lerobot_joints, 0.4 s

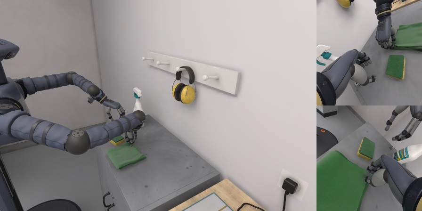R joints 73 44 -75 67 110 -79 -75, 588 -254 29, 0 -7 -100, -5 100 -7, 7, tips 15 35 125, 21 56 126, 4 58 125, -12 58 122, -28 60 109. L joints 91 17 -94 96 55 -57 56, 569 -85 115, 11 -7 -99, -81 57 -14, 40, tips 15 -19 124, 21 -74 125, 4 -75 125, -12 -74 122, -28 -77 109. Torso joints 710. Camera 278 -1098 645, 47 79 -39, 86 -51 0
{"right_j1.pos": 73.3, "right_j2.pos": 44.0, "right_j3.pos": -74.8, "right_j4.pos": 67.1, "right_j5.pos": 109.5, "right_j6.pos": -78.6, "right_j7.pos": -74.7, "right_grip.pos": 7, "right_thumb_x.pos": 15.4, "right_thumb_y.pos": 34.5, "right_thumb_z.pos": 124.7, "right_index_x.pos": 21.1, "right_index_y.pos": 55.7, "right_index_z.pos": 125.9, "right_middle_x.pos": 4.3, "right_middle_y.pos": 57.5, "right_middle_z.pos": 125.4, "right_ring_x.pos": -12.3, "right_ring_y.pos": 58.0, "right_ring_z.pos": 121.6, "right_little_x.pos": -27.9, "right_little_y.pos": 59.6, "right_little_z.pos": 109.3, "left_j1.pos": 91.0, "left_j2.pos": 16.8, "left_j3.pos": -93.9, "left_j4.pos": 95.7, "left_j5.pos": 54.6, "left_j6.pos": -56.6, "left_j7.pos": 56.0, "left_grip.pos": 42, "left_thumb_x.pos": 15.0, "left_thumb_y.pos": -19.3, "left_thumb_z.pos": 124.3, "left_index_x.pos": 21.0, "left_index_y.pos": -74.5, "left_index_z.pos": 125.1, "left_middle_x.pos": 4.1, "left_middle_y.pos": -74.6, "left_middle_z.pos": 124.7, "left_ring_x.pos": -12.5, "left_ring_y.pos": -74.5, "left_ring_z.pos": 121.8, "left_little_x.pos": -27.7, "left_little_y.pos": -77.1, "left_little_z.pos": 109.2, "t1.pos": 709.9}

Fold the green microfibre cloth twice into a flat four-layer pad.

{"right_j1.pos": 73.3, "right_j2.pos": 44.2, "right_j3.pos": -74.6, "right_j4.pos": 66.6, "right_j5.pos": 109.6, "right_j6.pos": -78.9, "right_j7.pos": -75.3, "right_grip.pos": 0, "right_thumb_x.pos": 14.5, "right_thumb_y.pos": 43.7, "right_thumb_z.pos": 124.0, "right_index_x.pos": 21.2, "right_index_y.pos": 46.2, "right_index_z.pos": 124.4, "right_middle_x.pos": 4.3, "right_middle_y.pos": 49.5, "right_middle_z.pos": 125.5, "right_ring_x.pos": -12.3, "right_ring_y.pos": 49.8, "right_ring_z.pos": 121.7, "right_little_x.pos": -27.0, "right_little_y.pos": 50.3, "right_little_z.pos": 109.3, "left_j1.pos": 91.0, "left_j2.pos": 16.8, "left_j3.pos": -93.9, "left_j4.pos": 95.7, "left_j5.pos": 54.6, "left_j6.pos": -56.6, "left_j7.pos": 56.0, "left_grip.pos": 42, "left_thumb_x.pos": 14.9, "left_thumb_y.pos": -18.8, "left_thumb_z.pos": 124.4, "left_index_x.pos": 21.0, "left_index_y.pos": -74.4, "left_index_z.pos": 125.0, "left_middle_x.pos": 4.0, "left_middle_y.pos": -74.7, "left_middle_z.pos": 124.7, "left_ring_x.pos": -12.1, "left_ring_y.pos": -75.4, "left_ring_z.pos": 122.1, "left_little_x.pos": -27.6, "left_little_y.pos": -77.1, "left_little_z.pos": 109.2, "t1.pos": 709.8}
